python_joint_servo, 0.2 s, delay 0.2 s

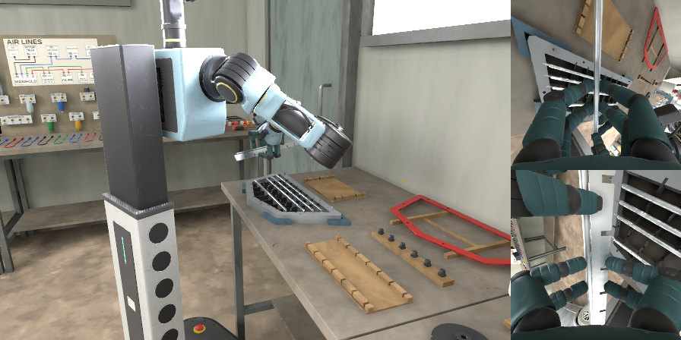R joints 38 40 -56 122 -109 69 -26, 370 3 147, 0 62 -78, 0 -78 -62, 19, tips 19 -17 108, 19 18 108, -19 18 109, -19 -18 108. L joints 67 39 -77 100 -85 59 -37, 465 2 164, -1 -62 -78, 0 -79 62, 2, tips 18 10 130, 19 -8 130, -19 -8 130, -19 10 130. Torso joints 738. Base. Camera -518 -906 467, 66 69 -29, 72 -70 -2
right.servo_j([0.663, 0.704, -0.978, 2.126, -1.895, 1.210, -0.452])
right.gripper.move(0.019)
right.move_thumb(0.019, -0.017, 0.108)
right.move_index(0.019, 0.018, 0.108)
right.move_middle(-0.019, 0.018, 0.109)
right.move_ring(-0.019, -0.018, 0.108)
left.servo_j([1.170, 0.674, -1.350, 1.741, -1.489, 1.034, -0.650])
left.gripper.move(0.002)
left.move_thumb(0.018, 0.010, 0.130)
left.move_index(0.019, -0.008, 0.130)
left.move_middle(-0.019, -0.008, 0.130)
left.move_ring(-0.019, 0.010, 0.130)
torso.move(0.738)
base.move(0.000, 0.000, 0.000)

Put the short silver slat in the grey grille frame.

right.servo_j([0.662, 0.706, -0.977, 2.128, -1.896, 1.209, -0.451])
right.gripper.move(0.030)
right.move_thumb(0.019, -0.024, 0.109)
right.move_index(0.019, 0.025, 0.110)
right.move_middle(-0.019, 0.025, 0.110)
right.move_ring(-0.019, -0.025, 0.110)
left.servo_j([1.169, 0.674, -1.349, 1.741, -1.488, 1.034, -0.651])
left.gripper.move(0.000)
left.move_thumb(0.018, -0.010, 0.119)
left.move_index(0.019, 0.022, 0.110)
left.move_middle(-0.019, 0.021, 0.111)
left.move_ring(-0.019, -0.020, 0.111)
